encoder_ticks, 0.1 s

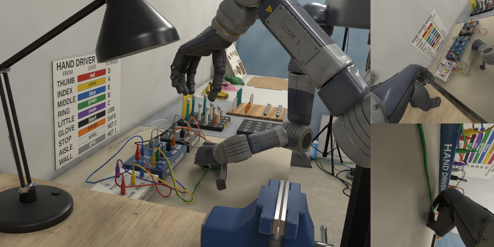R joints -36 4 0 87 -60 -109 36, 347 -228 3, -39 -69 -60, 87 -50 1, 1, tips 17 35 106, 18 59 108, 6 44 75, -10 41 66, -21 39 59. L joints 48 79 -50 99 86 -92 -9, 480 169 338, 5 1 -100, -59 81 -2, 47, tips 15 -16 124, 21 -78 125, 4 -78 126, -12 -78 122, -27 -80 110. Torso joints 599. Base. Camera 632 954 500, -15 -95 -28, -99 14 6
1644,2090,2049,3033,1369,806,2453,1,17,35,106,18,59,108,6,44,75,-10,41,66,-21,39,59,2596,2941,1476,3177,3029,997,1943,47,15,-16,124,21,-78,125,4,-78,126,-12,-78,122,-27,-80,110,599,0,0,2048

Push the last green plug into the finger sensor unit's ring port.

1643,2094,2046,3053,1363,791,2426,0,18,36,105,19,56,106,6,44,74,-10,41,65,-21,39,59,2596,2942,1477,3177,3029,997,1943,47,15,-16,124,21,-78,125,4,-78,125,-13,-78,122,-27,-80,109,599,0,0,2048
